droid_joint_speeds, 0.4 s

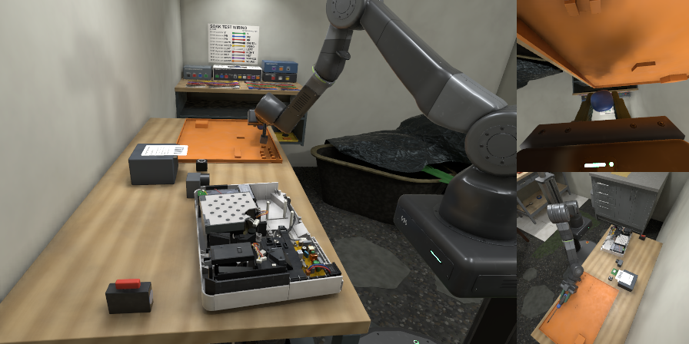R joints 50 65 77 -117 37 -38, 478 -635 59, 4 -88 -47, 100 5 0, 33. Torso joints 490. Camera 566 523 379, -7 -91 -41, -100 6 5

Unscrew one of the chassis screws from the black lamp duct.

[-0.20, -0.26, 0.17, 0.50, 0.06, -0.29, 1.00, 0.000]
